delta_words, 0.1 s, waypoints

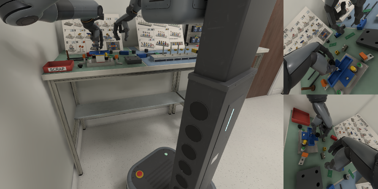R -118 117 915, 0 100 0, -92 0 39, 36, tips 17 20 124, 26 73 125, 6 73 125, -13 40 66. L -248 157 866, 1 100 -1, -6 -1 -100, 9, tips 17 -30 123, 25 -65 125, 6 -45 64, -14 -43 57. Base. Camera 1104, 0 48 88, 100 -1 0

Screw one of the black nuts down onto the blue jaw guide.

R left 1 tipaway 0 open 1t500500500i500500500m500500500r500500500 L left 1 up 1 close 9t501494499i500506499m500500500r500500500 B500500500
